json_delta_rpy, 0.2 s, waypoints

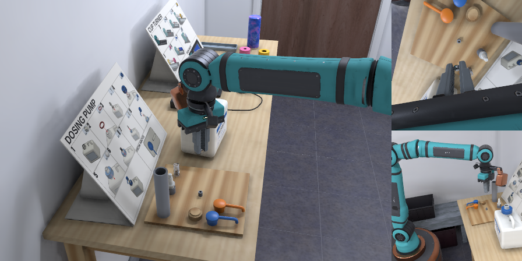R 693 -5 167, 0 0 -100, 53 85 0, 11. Camera 297 756 815, 39 -72 -57, -88 -47 -1

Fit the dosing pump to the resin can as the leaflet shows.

{"arm": {"position": {"x": 16.1, "y": -31.4, "z": 23.7}, "rotation": {"roll": 0.0, "pitch": 0.1, "yaw": 0.0}, "grip": 0.09}}
